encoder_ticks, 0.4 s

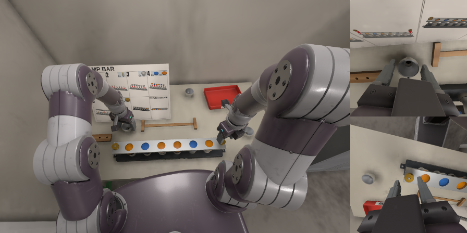R joints 24 -6 21 138 0 26 141, 255 -276 149, 1 0 -100, -25 97 0, 46. L joints -4 37 17 98 0 27 -18, 461 159 38, 0 0 -100, -39 -92 0, 70. Torso joints 725. Base. Camera 12 -14 739, 55 -10 -83, -19 -98 0
2322,1980,2292,3621,2049,2342,3656,46,1998,2474,2246,3162,2043,2356,1840,70,725,0,0,2048

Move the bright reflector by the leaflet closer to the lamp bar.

2321,1981,2292,3620,2049,2342,3656,46,1998,2476,2246,3161,2042,2357,1841,42,725,0,0,2048
